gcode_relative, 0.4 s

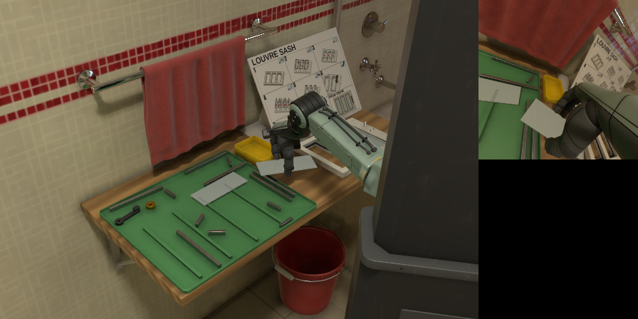R 451 291 72, 4 -2 -100, 93 37 3, 54, tips 19 18 149, 31 91 150, 8 92 150, -13 51 68. Base. Camera -695 205 832, 82 15 -55, 18 -98 0

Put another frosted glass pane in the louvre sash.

G91 G1 X55.5 Y-42.6 Z2.9 A-0.4 B-1.1 C-15.6 S39.8
